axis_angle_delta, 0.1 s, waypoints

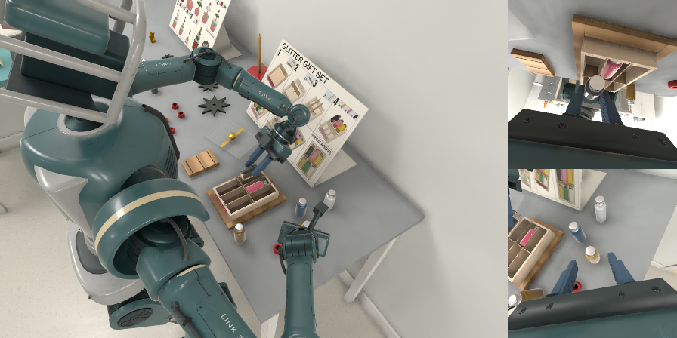R 387 -232 94, 50 43 -75, 65 -76 0, 56. L 374 22 91, -74 0 -67, -2 -100 2, 29. Base. Camera 55 -528 868, 32 54 -78, 86 -51 0

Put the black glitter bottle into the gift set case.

right position: 0.0 0.0 0.1
left position: 0.1 0.4 -0.5; rotation: 0.77 0.52 0.36 1.6; gripper: 2.4
base: 0.0 0.0 0.0
